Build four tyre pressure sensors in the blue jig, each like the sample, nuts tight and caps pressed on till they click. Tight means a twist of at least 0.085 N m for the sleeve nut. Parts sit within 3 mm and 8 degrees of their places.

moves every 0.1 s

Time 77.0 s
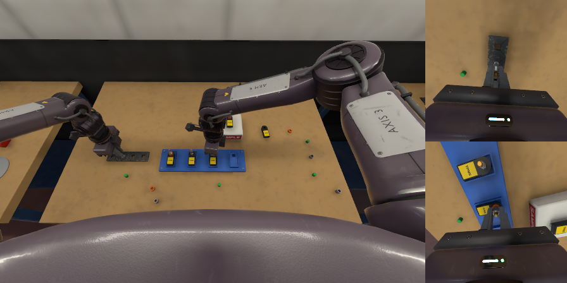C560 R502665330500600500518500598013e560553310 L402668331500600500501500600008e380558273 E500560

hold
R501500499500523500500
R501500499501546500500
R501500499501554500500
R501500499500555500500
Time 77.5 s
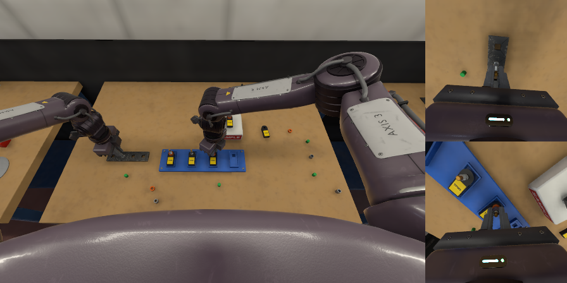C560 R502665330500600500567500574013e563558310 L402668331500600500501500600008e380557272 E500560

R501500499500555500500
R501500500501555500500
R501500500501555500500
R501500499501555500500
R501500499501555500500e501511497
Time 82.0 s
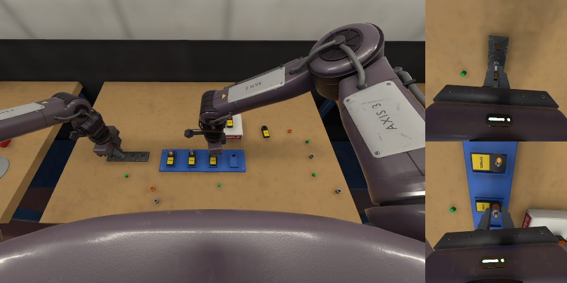C560 R502665330500600500479500598023e556546310 L402668331500600500500500600008e380558272 E500560

R501499498500489500500
hold
hold
R501499500500485500477e499504500
R501500500500472500500
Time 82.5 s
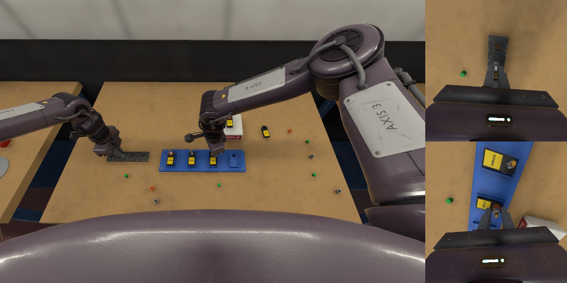C560 R502665330500600500460500592023e556547310 L402668331500600500501500600008e380557272 E500560

R501500499500480500500
R501499498500497500500
R501499498500519500500
R501499498500537500500
R501500499500548500500
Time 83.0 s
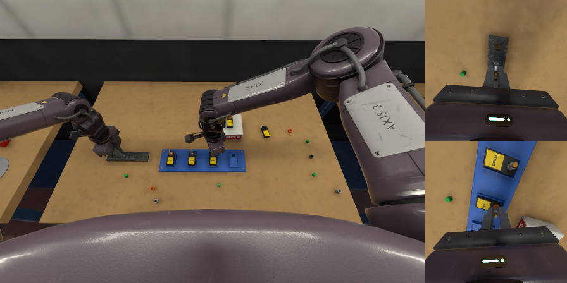C560 R502665330500600500471500596013e557548310 L402668331500600500501500600008e380557272 E500560

R501500499500553500500
R501499499501554500500
R501499499501555500500
R501500499501555500500
R501500499500555501500
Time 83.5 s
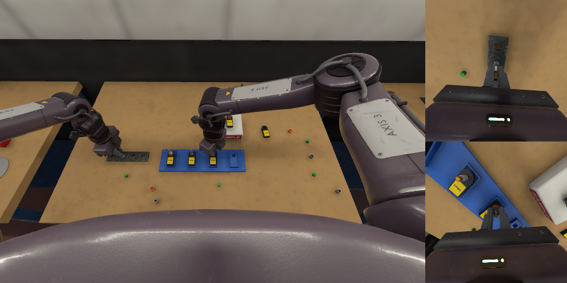C560 R502665330500600500567500574013e563559310 L402668331500600500501500600008e380557272 E500560

R501500499500554501500
R501500499500555500500e501511498
R501499499500555499500
R501499499500554499500
R502500499501554500500
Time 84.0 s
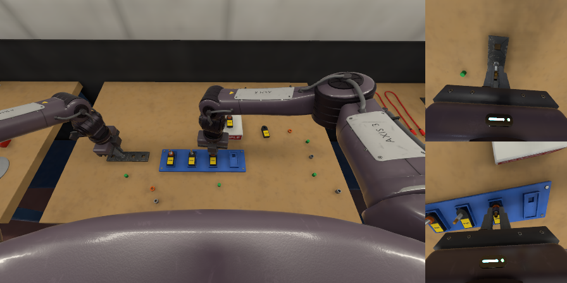C560 R502665330500600499598500479013e566566308 L402668331500600500501500600008e380558272 E500560

R502500499501555500500
R502500499500555500500e499509498
R502499499500555500500e496499501
R502499499500555500500e496499501
R502499499500555500500e495500501
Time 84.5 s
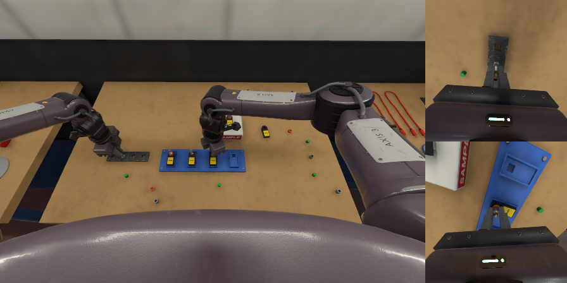C560 R502665330499600500531500405013e568570307 L402668331500600500501500600008e380557272 E500560

R502500499500555500500e495499501
R501500499500555500500e495499501
R501499499500555500500e495499501
R502499499500555500500
R502500498500554500500e497502500
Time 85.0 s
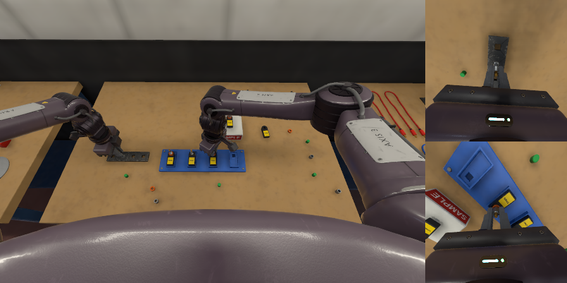C560 R502665331500600500433500426013e568571307 L402668331500600500500500600008e380558272 E500560

R501500498500553500500
R501499498499547500500e497506499
R501499499499538500515
R501499498500521500510
R501499498500503500500
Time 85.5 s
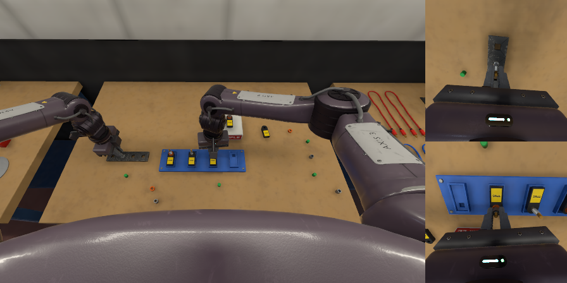C560 R502665330500600500400500492013e568573306 L402668331500600500501500600008e380557272 E500560

R501499498500481500500
R501499499500462500500
R501499499500452500500e493486505
R501500499500447500500
R501499499500446500500
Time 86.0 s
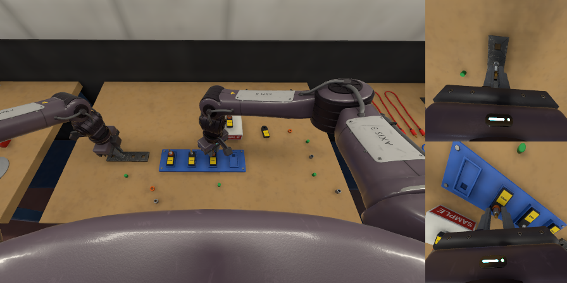C560 R502665330500600500428500430023e566568308 L402668331500600500501500600008e380557272 E500560

R501499499500445500500
R501499499500445500500e492483504
R501499499500445500500
R501499499500445500500
R501499499500446500500
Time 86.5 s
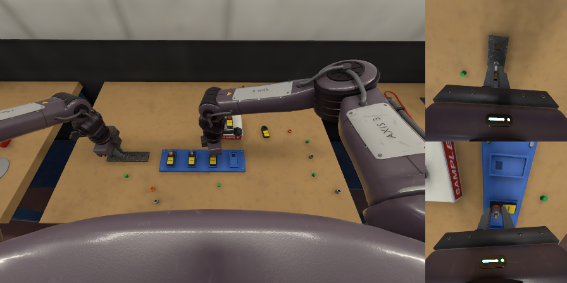C560 R502665330500600500525500403023e563560309 L402668331500600500501500600008e380558272 E500560

R501499499500446500500e489481502
R501500499500445500500
R502499499500445500500
R501499498500445500500
R501499499500445500500
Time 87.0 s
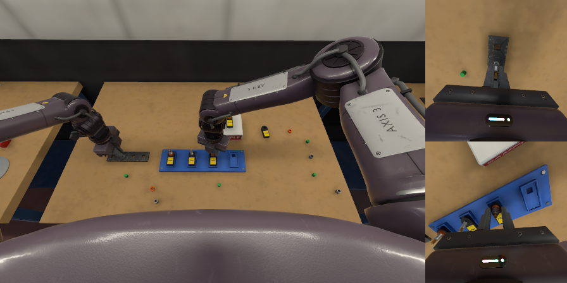C560 R502665330500600500596500472023e558550310 L402668331500600500501500600008e380558272 E500560

R501499499500449500500e491490500
R501499499500469500500
R501500498500489500500
hold
hold
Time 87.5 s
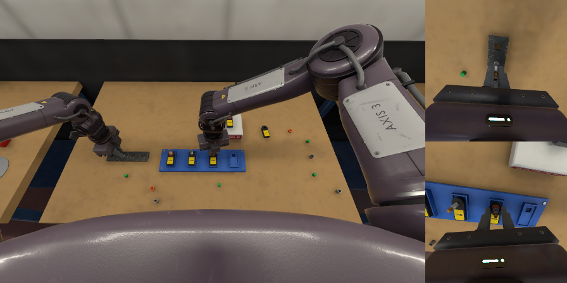C560 R502665330500600500598500522023e556547310 L402668331500600500501500600008e380557272 E500560

R501499499500478500500e498502500
R501499499500454500500e499503500
R501499499500446500500e499503500
R501499499500445500500e498501500
R501499499500445500500e498501500
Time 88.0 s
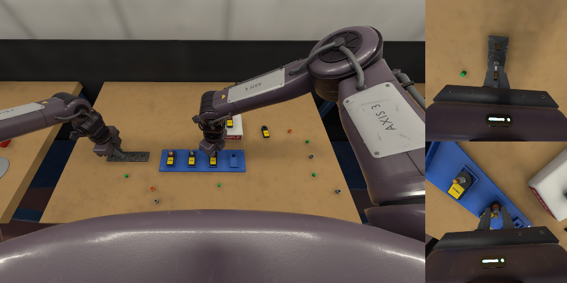C560 R502665330500600500556500583023e556547310 L402668331500600500500500600008e380558272 E500560

R501500499499445500500e497502500
R502500499499445500500e497500500
R501499499500447500477e497499500
R501499499500454501500e499500500
R501499499500463500500e499503500
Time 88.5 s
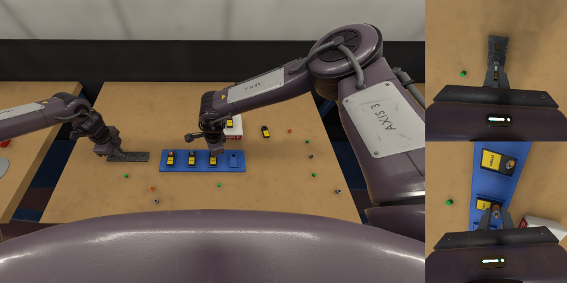C560 R502665330500600500461500592023e556546310 L402668331500600500501500600008e380557272 E500560

R501499499500479500500
R501499499500496500500
R501499499500516500500
R501500499500532500500
R501500498500544500500
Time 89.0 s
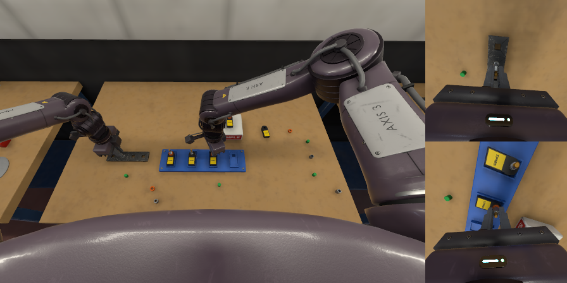C560 R502665330500600500467500594013e557549310 L402668331500600500501500600008e380557272 E500560

R501500498500552500500
R501499499500555500500
R501499499500555500500
R501500499501555500500
R501500499501554500500
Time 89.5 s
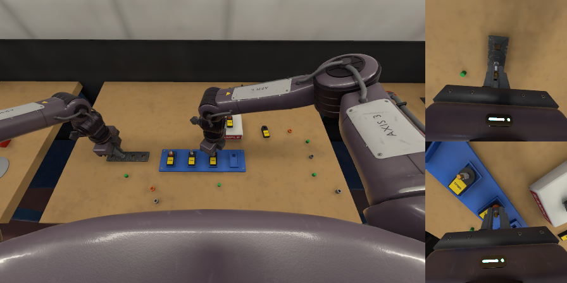C560 R502665330500600500564500577013e563559310 L402668331500600500501500600008e380557272 E500560

R501500499501554500500
R501499500500555500500e502510498
R501499500500555500500
R501500499501555500500
R501500499501555500500
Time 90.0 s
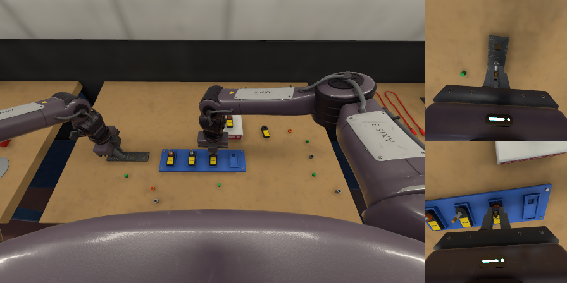C560 R502665330500600500599500484013e566566308 L402668331500600500501500600008e380557272 E500560

R502499500500555500500e501512497
R502499500500555500500e499507498
R502500499500555499500e496501500
R502500499500554499500e496501500
R502499499500554499500e496498501
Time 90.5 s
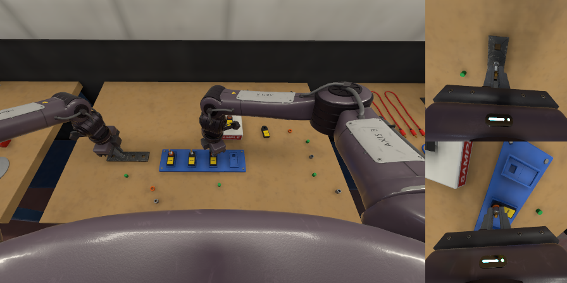C560 R502666330500600500536500407013e567570307 L402668331500600500501500600008e380558273 E500560

R502499499500555500500e496500501
R502499498500555500500e496500501
R502500498500555499500e496501500
R502500498500553499500e496501500
R502500498500542500500
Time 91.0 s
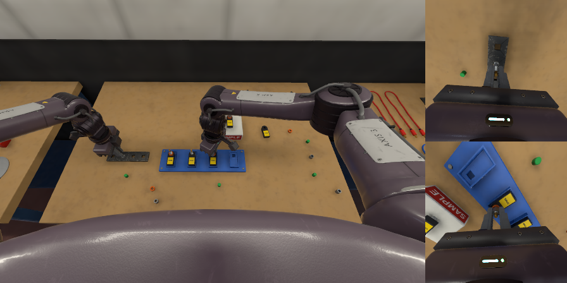C560 R502666331500600500437500422013e567570307 L402668331500600500501500600008e380557272 E500560

R502499498500529500500e498501500
R501500498500515500500
R501500498500505499500
hold
hold
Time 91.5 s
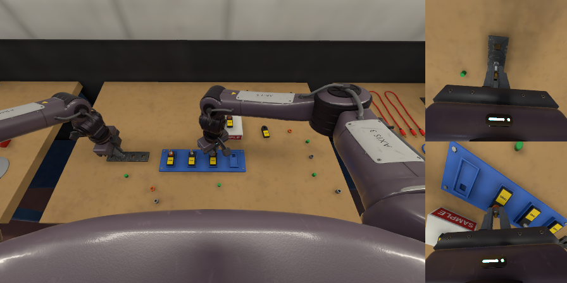C560 R502666331500600500418500442013e567571307 L402668331500600500501500600008e380557272 E500560

R502499498500517500500e497498501
R502499498500533500500e497497501
R501500498500535500500
R501500498500529500500
R501500498500517501500
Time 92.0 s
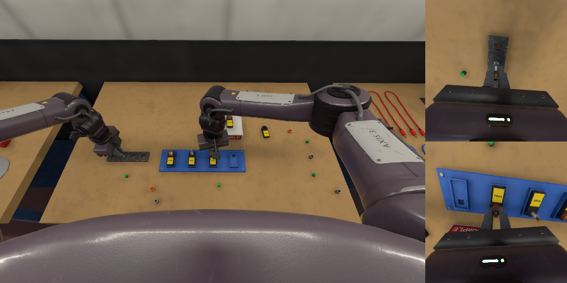C560 R502666330501600500401501485013e567572306 L402668331500600500501500600008e380558272 E500560

hold
hold
R501499498500501500531 L501496499
L502491499
L503479499
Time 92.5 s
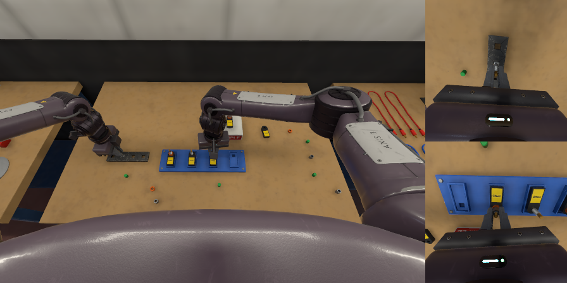C560 R502666330500600500400500490013e568572306 L402667331500600500501500600008e380557272 E500560

R501498498 L504468498
R501495499500500500500 L510462498
R501490499 L516463499
R501483500500499500500e499487504 L526473499
R504478501500496500500e502480505 L534485499
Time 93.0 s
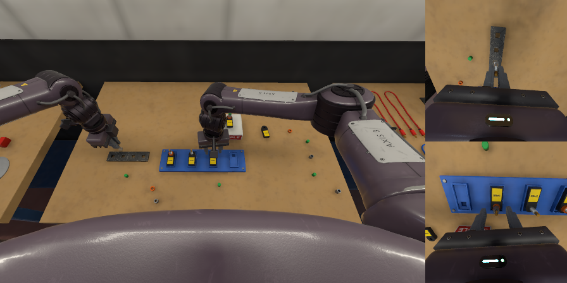C560 R502661330500600500401500490044e568569307 L409650331500600501500499600008e378552270 E500560

R511483505500487500500e506478504 L542493499
R518491509500476500500e509482502 L548497499
R526496513500464500500e511484501 L552499498
R532499516500456500500 L553500498
R535499517500451500500 L553499499e525502531
